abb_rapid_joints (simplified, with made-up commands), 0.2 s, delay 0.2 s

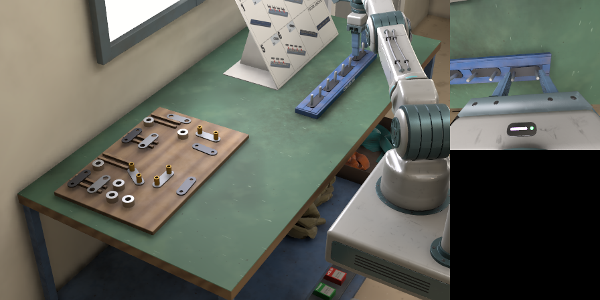R joints 56 78 -8 18 5 88 -58, 445 -605 54, -7 3 -100, 0 -100 -3, 58. Torso joints 495. Base. Camera -254 1257 1058, 44 -69 -58, -85 -53 -2
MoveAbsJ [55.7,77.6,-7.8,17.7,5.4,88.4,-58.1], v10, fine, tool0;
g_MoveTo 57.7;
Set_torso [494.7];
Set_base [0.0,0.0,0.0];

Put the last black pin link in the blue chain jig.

MoveAbsJ [56.2,82.7,-8.3,6.8,6.0,94.0,-57.5], v300, fine, tool0;
g_MoveTo 47.2;
Set_base [0.1,0.0,0.0];
